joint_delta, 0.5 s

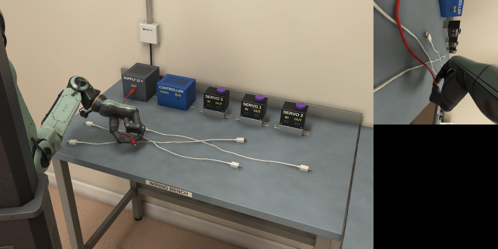R joints 18 7 94 -62 -102 19, 375 -307 45, -73 -28 -62, 35 -94 0, 0, tips 22 42 129, 25 68 131, 8 53 76, -13 51 68. Torso joints 707. Base. Camera -804 -337 861, 84 -11 -54, -13 -99 0

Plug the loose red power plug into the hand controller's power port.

R477464566532646380500t504528482i506473479m500500500r500500500 B500500500
